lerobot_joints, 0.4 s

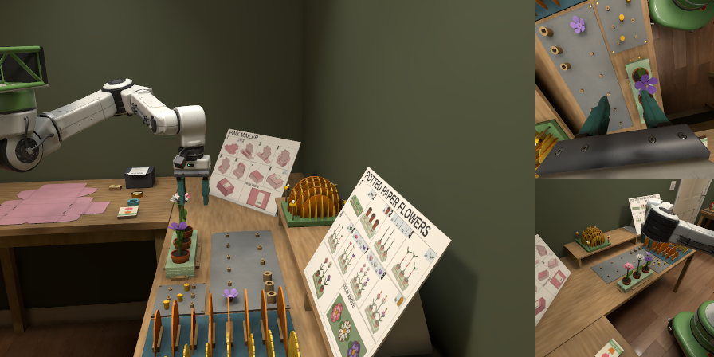R joints 8 104 90 124 78 83 30, 541 -398 1005, 0 1 -100, -32 95 0, 54. Torso joints 373. Base. Camera -579 -1016 1445, 90 32 -29, 33 -94 -1
{"j1.pos": 8.1, "j2.pos": 104.4, "j3.pos": 89.8, "j4.pos": 124.3, "j5.pos": 77.9, "j6.pos": 82.6, "j7.pos": 29.5, "grip.pos": 57, "t1.pos": 372.8, "forward.pos": 0.0, "left.pos": 0.0, "turn_left.pos": 0.0}

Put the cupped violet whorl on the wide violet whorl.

{"j1.pos": 22.8, "j2.pos": 99.1, "j3.pos": 96.9, "j4.pos": 116.1, "j5.pos": 84.8, "j6.pos": 79.9, "j7.pos": 28.1, "grip.pos": 57, "t1.pos": 372.8, "forward.pos": -0.2, "left.pos": 0.0, "turn_left.pos": 0.0}
